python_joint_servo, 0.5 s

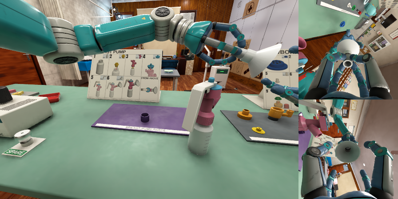R joints 44 14 -15 59 133 -76 -44, 533 -41 216, -8 94 34, 72 -18 67, 98, tips 0 -56 123, 56 0 123, 0 56 123, -56 0 123. L joints 60 47 -45 90 -57 50 38, 526 61 252, 8 -94 -34, 100 8 0, 17, tips 0 14 122, 16 0 122, 0 -16 122, -14 0 122. Torso joints 452. Base. Head 36 23. Camera 152 54 254, 75 54 -39, 58 -81 0
right.servo_j([0.765, 0.240, -0.257, 1.029, 2.324, -1.325, -0.761])
right.gripper.move(0.098)
right.move_thumb(0.000, -0.056, 0.123)
right.move_index(0.056, 0.000, 0.123)
right.move_middle(0.000, 0.056, 0.123)
right.move_ring(-0.056, 0.000, 0.123)
left.servo_j([1.049, 0.823, -0.786, 1.564, -0.998, 0.873, 0.655])
left.gripper.move(0.017)
left.move_thumb(0.000, 0.014, 0.122)
left.move_index(0.016, 0.000, 0.122)
left.move_middle(0.000, -0.016, 0.122)
left.move_ring(-0.014, 0.000, 0.122)
torso.move(0.452)
base.move(0.000, 0.000, 0.000)
head.move(0.620, 0.401)

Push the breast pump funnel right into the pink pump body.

right.servo_j([0.808, 0.162, -0.317, 1.065, 2.306, -1.193, -0.745])
right.move_index(0.057, 0.000, 0.123)
right.move_middle(0.000, 0.055, 0.123)
right.move_ring(-0.055, 0.000, 0.123)
left.servo_j([1.049, 0.825, -0.786, 1.566, -0.998, 0.873, 0.656])
left.gripper.move(0.002)
left.move_thumb(0.000, 0.005, 0.118)
left.move_index(0.001, 0.000, 0.114)
left.move_middle(0.000, -0.001, 0.115)
left.move_ring(0.001, 0.000, 0.114)
head.move(0.618, 0.401)
